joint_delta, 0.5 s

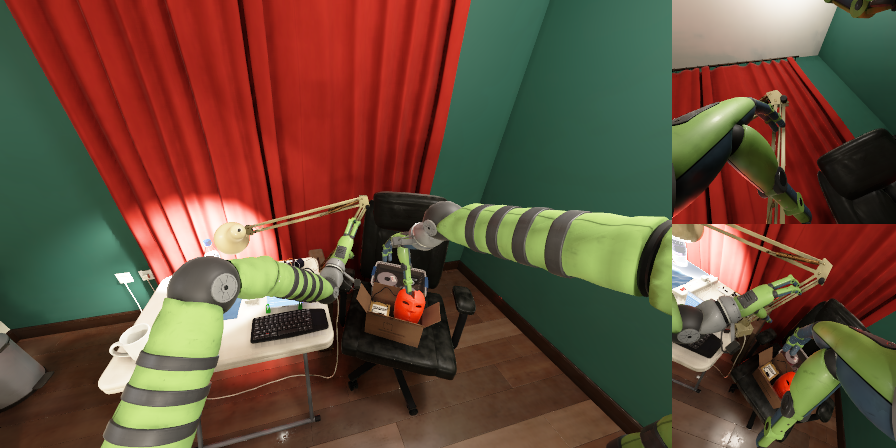R joints 8 -10 12 121 -30 35 17, 499 -294 341, 0 0 -100, 100 0 0, 118, tips 15 -28 141, 23 110 144, 6 110 144. L joints -30 57 4 93 -6 -67 -17, 745 -242 299, 80 -52 -31, -26 17 -95, 118, tips 15 28 141, 23 -110 144, 6 -110 143. Torso joints 380. Camera 61 -21 779, 85 -18 -50, -21 -98 0

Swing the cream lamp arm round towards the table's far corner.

L501545494399525546486500t500500500m500498501
